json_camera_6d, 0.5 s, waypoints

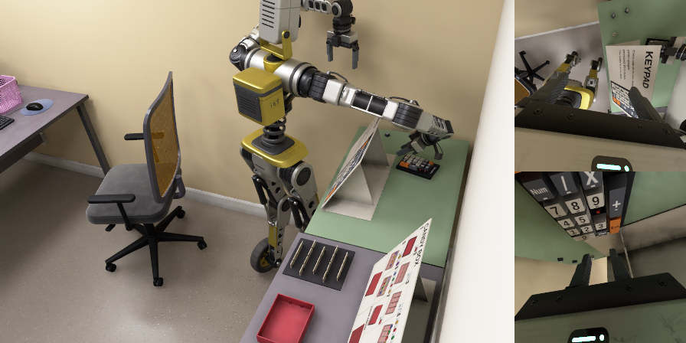R 594 -87 1849, -48 33 81, -60 55 -58, 34. L 330 -426 1750, 12 78 61, 66 39 -64, 110. Base. Camera 1197, -12 -78 -61
{"right": {"position": [0.594, -0.087, 1.849], "rotation": [0.637, 0.768, 0.063, -0.604, 0.548, -0.578], "gripper": 0.034}, "left": {"position": [0.330, -0.426, 1.750], "rotation": [0.739, -0.482, 0.470, 0.662, 0.393, -0.638], "gripper": 0.110}, "base": [0.000, 0.000, 0.000]}

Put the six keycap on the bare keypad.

{"right": {"position": [0.492, -0.163, 1.977], "rotation": [0.719, 0.680, 0.142, -0.432, 0.598, -0.675], "gripper": 0.034}, "left": {"position": [0.330, -0.426, 1.750], "rotation": [0.739, -0.482, 0.470, 0.662, 0.393, -0.638], "gripper": 0.110}, "base": [0.000, 0.000, 0.000]}
